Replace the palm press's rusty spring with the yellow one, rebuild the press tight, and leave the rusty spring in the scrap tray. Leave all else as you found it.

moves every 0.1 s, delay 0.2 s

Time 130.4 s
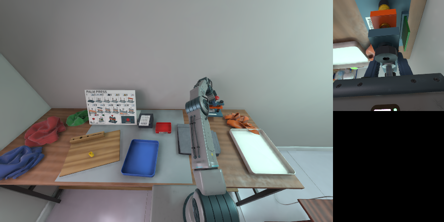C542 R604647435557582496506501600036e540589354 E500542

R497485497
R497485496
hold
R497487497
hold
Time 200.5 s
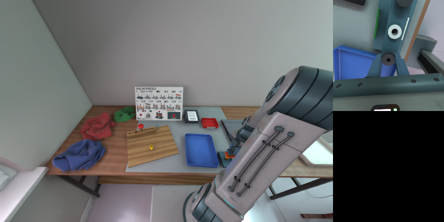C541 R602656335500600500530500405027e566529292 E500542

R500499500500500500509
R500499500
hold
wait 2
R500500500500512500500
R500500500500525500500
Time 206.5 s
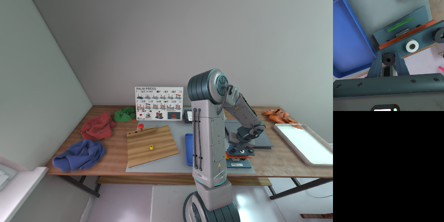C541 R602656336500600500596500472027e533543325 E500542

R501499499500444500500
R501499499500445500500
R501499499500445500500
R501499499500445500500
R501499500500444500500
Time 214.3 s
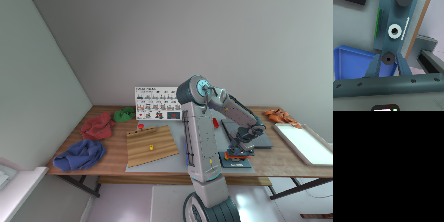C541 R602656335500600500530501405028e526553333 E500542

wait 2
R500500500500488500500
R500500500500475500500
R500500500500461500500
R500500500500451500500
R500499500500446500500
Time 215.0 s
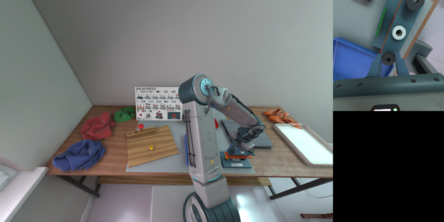C541 R602656335500600500551501414027e527551331 E500542

R500499500500445500500
R500499500500444500500
R500499500500444500500
R501499500500445500500
R500500500500445500500
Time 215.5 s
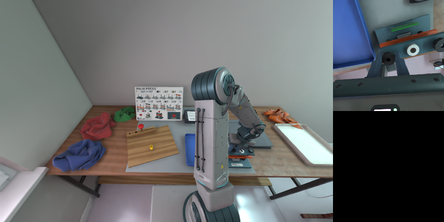C541 R602656335500600500600500492027e535541322 E500542

R500500500500445500500
R500499500500445500500
R500499500500445500500
R500500500500445500500e512494486
R500500500500445500500
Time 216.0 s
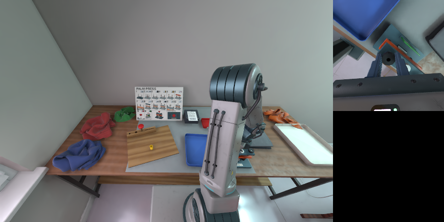C541 R602656336500600500563500578027e544535312 E500542

R500499500500444500500
R500499500500444500500
R500500499500445500500
R500500500500445500500
R500499500500445500500
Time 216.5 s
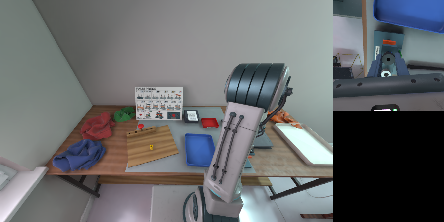C541 R602655336501600500470500595027e551531305 E500542

R501499500500445500500
R500500500500445500500
R500500500500445500500
R500500500500444500500
R500499500500444500500
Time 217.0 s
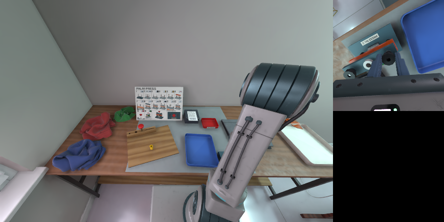C541 R602655335500600501404500529027e556530300 E500542

R500499500500445500500
R500499500500445500500
R500500500500445500500
R500500500500445500500
R500500500500444500500
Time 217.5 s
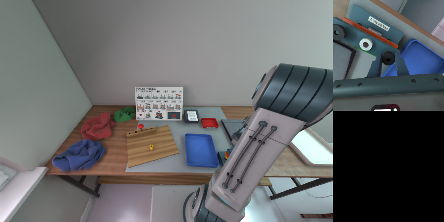C541 R602655335500600501422500437027e561529296 E500542

R500500500500444500500
R500500500500446500500
R500500500500455500500
R500500499500466500500
R500500499500481500500
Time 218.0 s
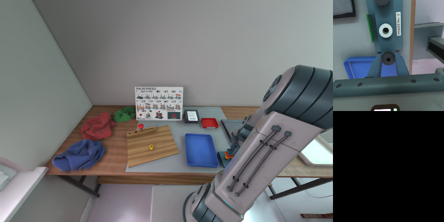C541 R602655335499600500507500400027e565529292 E500542

hold
hold
hold
R499490500
R496482501
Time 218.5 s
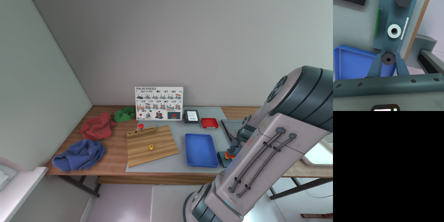C541 R602655335500600500530500405027e566529291 E500542

R484484501501503500500
R470493501500506500500
R461500502500508500500
R459502502500509500500
R458504502500509500500
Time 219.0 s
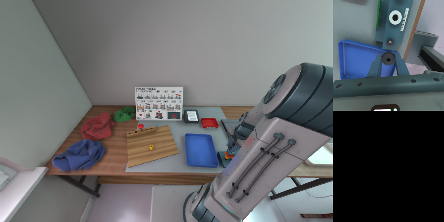C541 R594650335500600500525500403027e560526287 E500542

R456505502500509501500
R455505503500509501500
R456506502500509500500
R458507502500508500500
R460509502500508500500
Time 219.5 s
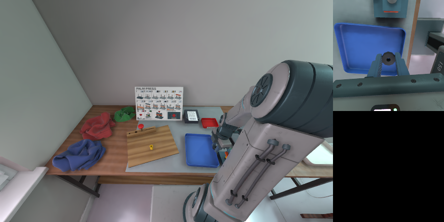C541 R572652336500600500509500400027e552524285 E500542

R471518502500506501500
R483529500
R494538500
R499542500500500500500
R500544500
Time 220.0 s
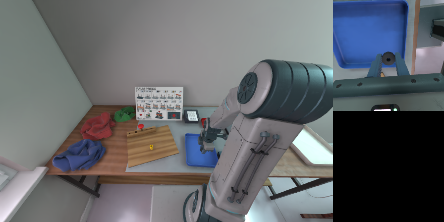C541 R557661337499600500499500400027e550526291 E500542

R500542500
R500533500
R500521500
R501510500
hold
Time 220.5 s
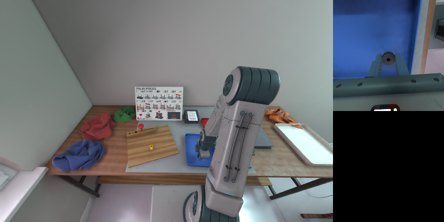C541 R557681337499600500499500400027e554536313 E500542

hold
hold
R500501500
R500502500
R500504500
R500505500
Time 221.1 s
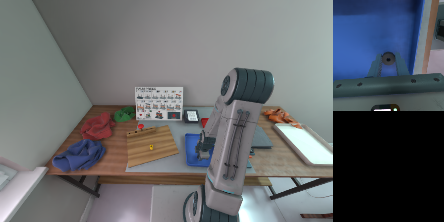C541 R557683337500600500499500400027e555538317 E500542

R500506500
R499505500
R499503500
R499502500
hold
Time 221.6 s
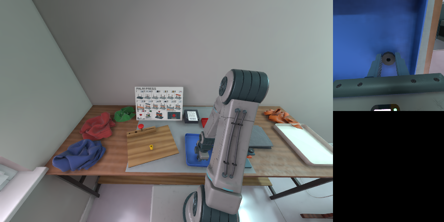C541 R557686337500600500499500400027e555540319 E500542

hold
hold
R500500499500500500514
R500500500500500500513
hold
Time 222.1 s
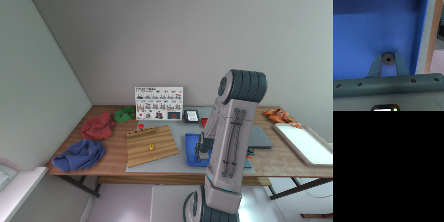C541 R557686337500600500499500400033e555541320 E500542

R500500500
hold
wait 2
R500489500500500500494
R500477500
R500462499e493474461
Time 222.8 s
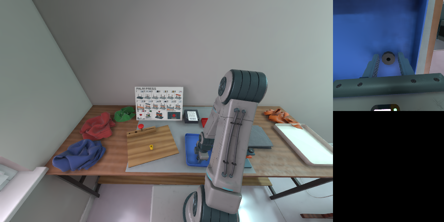C541 R557686337500600500499500400040e555541320 E500542

R501455499
R501451499
R504453498
R511460499
R521470500
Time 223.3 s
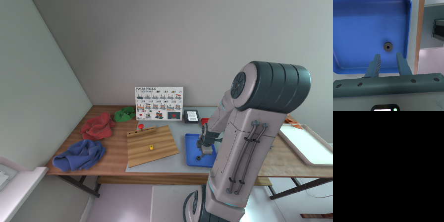C541 R557665336500600500499500400034e551529300 E500542

R533482499
R542490498
R547494498
R549494499
R549494499
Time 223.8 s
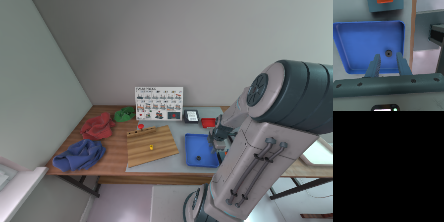C541 R572654336499600500499500400034e551525287 E500542

R549493499
R548494499
R544497499
R529505498
R512511499
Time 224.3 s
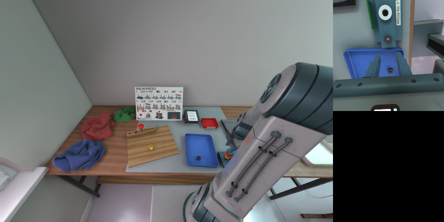C541 R596651335499600500499500400034e560526288 E500542

R502510500
hold
hold
hold
R499502500500500500495
R500504500
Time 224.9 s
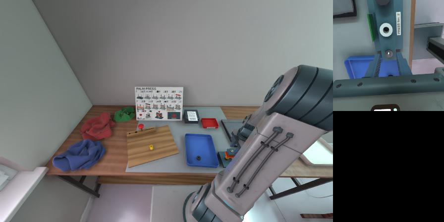C541 R602654335499600500499500400034e565528291 E500542

R500506500
R500508500
R500508499
R500508499
R501506500
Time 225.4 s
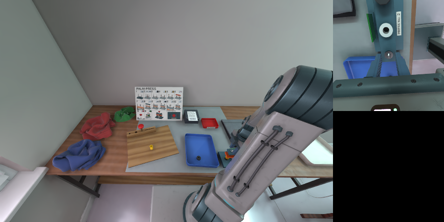C541 R602656335499600500499500400029e566529292 E500542

R500504500
hold
hold
hold
R500500500500500500471
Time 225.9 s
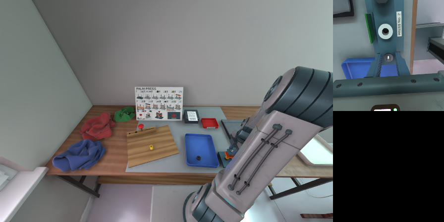C541 R602659335500600500499500400029e567530294 E500542

hold
hold
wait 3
R501498500
R501496500
R500494500
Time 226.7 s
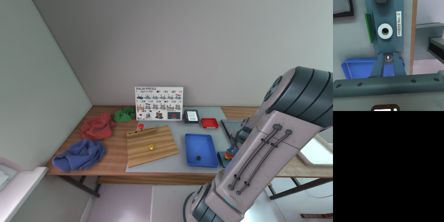C541 R602659335500600500499500400019e567530294 E500542

R500493500
R500492500
R500491500
R500493500
R500496500
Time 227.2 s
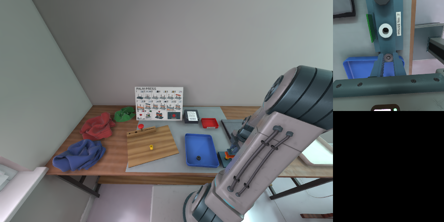C541 R602655335500600500499500400019e566529292 E500542

R500498500
hold
hold
hold
R490500506
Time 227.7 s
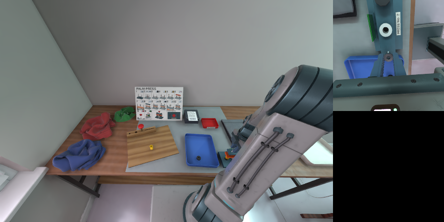C541 R602654335500600500499500400019e565528291 E500542

R479500513
R468499520
R462498523
R462501523
R465506520
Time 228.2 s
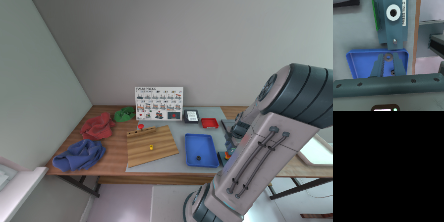C541 R593653341500600500499500400019e562528292 E500542

R473516516
R481526511
R490537505
R496544501
R499548500
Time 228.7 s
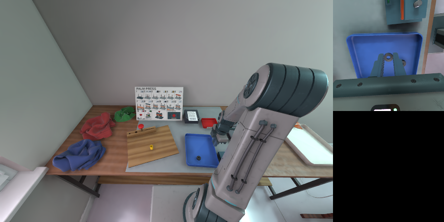C541 R578661349500600500499500400019e559530300 E500542

R500547501
R500537501
R500524501
R500511500
hold
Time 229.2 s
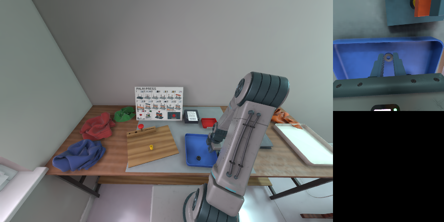C541 R578683349499600500499500400019e566542317 E500542

hold
hold
R500501500
R500503500
R501505500
R501506499
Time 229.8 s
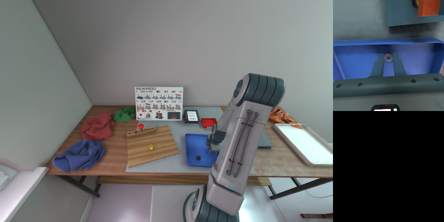C541 R578685349500600500499500400019e567544319 E500542

R500505499
R500504499
hold
hold
hold
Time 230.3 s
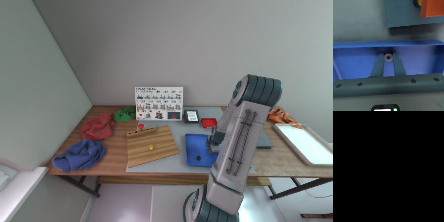C541 R578687349500600500499500400019e568545321 E500542

R500500500500500500514
R500500500500500500513
hold
hold
hold
hold
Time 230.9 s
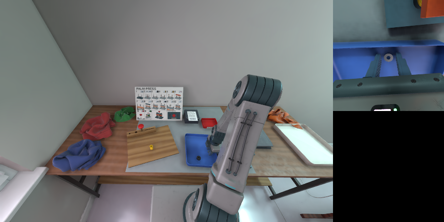C541 R578687349500600500499500400032e568545321 E500542

R500490500500500500508
R500478500e490485485
R500466500
R500460500
R501457500
R501456500
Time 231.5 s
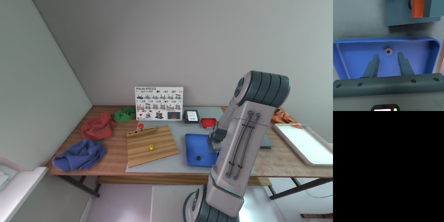C541 R578677349500600500499500400040e565540316 E500542

R501456501
R501458501500504500500
R502470499500522500500
R502483499500542500500
R504492499499554500500
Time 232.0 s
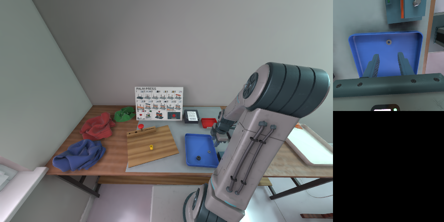C541 R579656349500600501495501400040e558529299 E500542

R507494498500556500500
R511494496500557500500
R513494495500557500500
R516495496500556500500
R517495496500556500500
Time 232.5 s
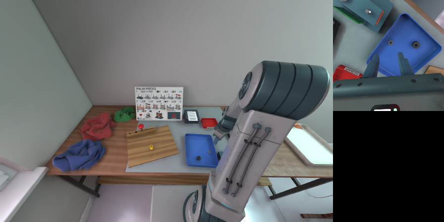C541 R582651348500600500416500446040e553528296 E500542

R519495494500556500500
R521495494500557500500
R522496494500556500500
R524496495500556500500
R524496494500556500500
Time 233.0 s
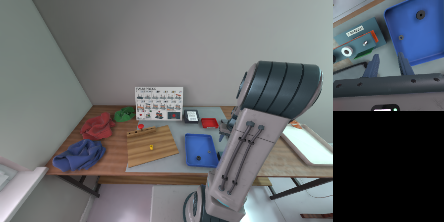C541 R591649345501600500409500541040e552528296 E500542

R524496493500556500500
R524497492500556500500
R525498493500557500500
R525499493500557500500e499507516
R525499493500556500500
